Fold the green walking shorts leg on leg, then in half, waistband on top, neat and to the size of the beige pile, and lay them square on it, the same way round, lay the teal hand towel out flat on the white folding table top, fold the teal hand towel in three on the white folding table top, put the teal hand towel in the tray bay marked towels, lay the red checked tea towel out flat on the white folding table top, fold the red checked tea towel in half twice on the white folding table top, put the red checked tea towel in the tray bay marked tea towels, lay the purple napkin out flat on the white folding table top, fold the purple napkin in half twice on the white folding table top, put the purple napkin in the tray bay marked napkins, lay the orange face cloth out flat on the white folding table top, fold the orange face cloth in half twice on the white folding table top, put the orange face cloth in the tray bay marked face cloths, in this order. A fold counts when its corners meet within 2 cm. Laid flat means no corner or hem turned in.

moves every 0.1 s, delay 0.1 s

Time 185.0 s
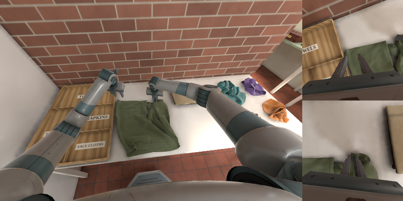C551 R506690403504597523599499485008e567600335 L436661390496595531600506494043e399623297 E493551

hold
hold
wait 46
R501498499501500500495
hold
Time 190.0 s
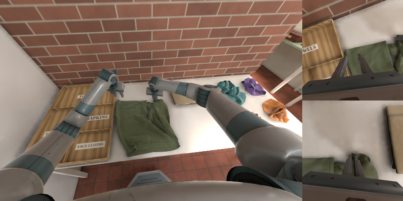C551 R506691403504597523599499485008e567601335 L436661390496595531600506494043e399623297 E493551

hold
hold
hold
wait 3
R502494499
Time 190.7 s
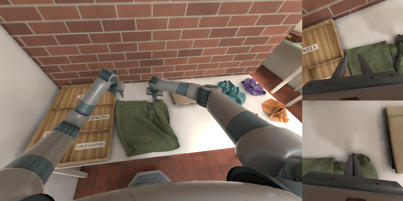C551 R507690403504597524599499485003e568600336 L436661390496595531600506494043e399623298 E493551

R505487500
R510478501e511487505
R514472502499500501490 L500498499
R517470502
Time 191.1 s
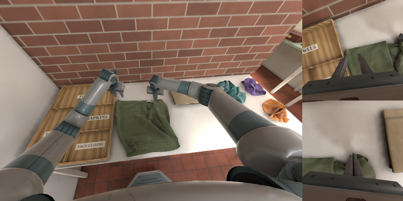C551 R509685404504597524599500485002e571597336 L436661390497595531600506494043e399623297 E493551

R518471503
R520475503
R522479502500500500500
R526481502
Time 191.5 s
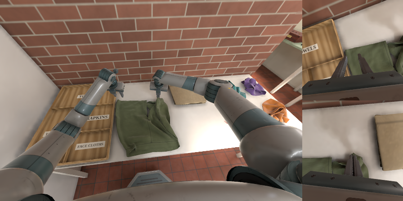C551 R515677405503597524599500485002e578593337 L436660390497595531600506494043e399623297 E493551

R529483501
R532485501
R533487501
R534489501e523491496
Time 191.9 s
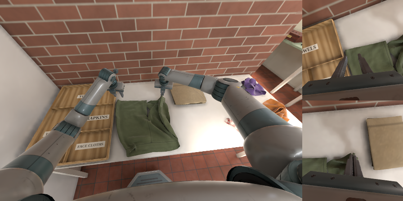C551 R524672406503597524599501485002e586591336 L436660390497595531600506494043e399623297 E493551

R534491501
R534492501
R534494501
R534496501
